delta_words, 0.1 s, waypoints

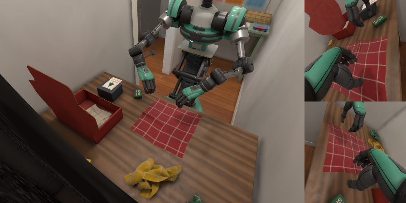R 1 577 696, 4 100 -8, 55 -9 -83, 52, tips 15 13 124, 21 80 126, 4 80 125, -13 81 121, -28 83 109. L 200 587 588, -10 100 -2, 99 10 8, 52, tips 15 -13 124, 21 -81 125, 4 -81 125, -13 -81 122, -27 -83 109. Base. Camera 694, 3 70 71, 100 -4 0

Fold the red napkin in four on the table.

R left 1 down 4 near 4 ccw 1 open 1t500500500i500499500m500499500r500499500l501500500 L left 1 down 2 near 4 tipaway 0 close 1t500500500i500500500r500499500l500500500
